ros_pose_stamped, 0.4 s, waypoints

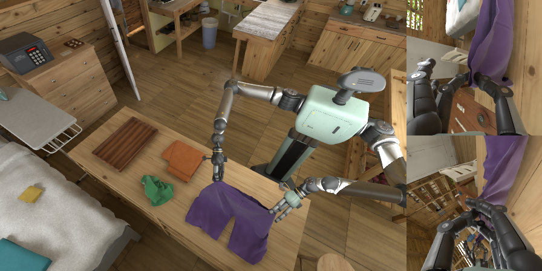R 645 -393 296, 69 42 -59, -65 0 -76, 0, tips 0 0 141, 23 -7 142, 0 14 151, -23 -8 141. L 644 -58 295, 69 -42 -59, -64 1 -77, 0, tips 0 8 145, 23 -78 145, 0 -9 148, -23 -78 145. Base. Camera 1087 -246 1312, -52 -30 -80, -52 86 2
right_pose: {position: {x: 0.6446, y: -0.3926, z: 0.2962}, orientation: {x: -0.692, y: 0.563, z: -0.150, w: 0.427}}
right_gripper: {position: 0.0000}
right_thumb: {thumb_x: 0.0000, thumb_y: 0.0001, thumb_z: 0.1413}
right_index: {index_x: 0.0230, index_y: -0.0069, index_z: 0.1417}
right_middle: {middle_x: 0.0000, middle_y: 0.0139, middle_z: 0.1507}
right_ring: {ring_x: -0.0230, ring_y: -0.0079, ring_z: 0.1415}
left_pose: {position: {x: 0.6442, y: -0.0581, z: 0.2949}, orientation: {x: -0.557, y: 0.695, z: -0.427, w: 0.154}}
left_gripper: {position: 0.0000}
left_thumb: {thumb_x: 0.0000, thumb_y: 0.0077, thumb_z: 0.1453}
left_index: {index_x: 0.0230, index_y: -0.0776, index_z: 0.1448}
left_middle: {middle_x: 0.0000, middle_y: -0.0091, middle_z: 0.1483}
left_ring: {ring_x: -0.0230, ring_y: -0.0775, ring_z: 0.1450}
base: {forward: 0.0000, left: 0.0000, turn_left: 0.000}

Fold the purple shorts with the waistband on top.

right_pose: {position: {x: 0.5903, y: -0.3925, z: 0.2461}, orientation: {x: -0.698, y: 0.580, z: -0.121, w: 0.403}}
right_thumb: {thumb_x: 0.0000, thumb_y: 0.0132, thumb_z: 0.1330}
right_index: {index_x: 0.0230, index_y: -0.0071, index_z: 0.1417}
right_middle: {middle_x: 0.0000, middle_y: -0.0110, middle_z: 0.1401}
right_ring: {ring_x: -0.0230, ring_y: -0.0088, ring_z: 0.1409}
left_pose: {position: {x: 0.5881, y: -0.0578, z: 0.2462}, orientation: {x: -0.538, y: 0.725, z: -0.406, w: 0.142}}
left_thumb: {thumb_x: 0.0000, thumb_y: -0.0155, thumb_z: 0.1320}
left_index: {index_x: 0.0230, index_y: -0.0782, index_z: 0.1448}
left_middle: {middle_x: 0.0000, middle_y: 0.0284, middle_z: 0.1246}
left_ring: {ring_x: -0.0230, ring_y: -0.0776, ring_z: 0.1450}
